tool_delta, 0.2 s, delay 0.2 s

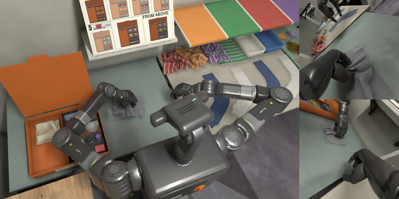R 224 998 602, -6 100 3, -86 -7 50, 28, tips 15 17 125, 15 76 125, 6 43 74, -10 40 66, -21 40 59. L -46 1085 597, 2 100 1, -96 2 -27, 25, tips 15 -26 124, 21 -66 125, 4 -67 125, -12 -67 122, -28 -66 110. Base. Camera 1901, 6 86 51, 100 -7 0

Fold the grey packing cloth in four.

R500500500500500500499t500500500i501499500m500500500r500500499l500500500 L500500501500500500501t500497499i500498500m500501500r500502500l500499500 B500500500
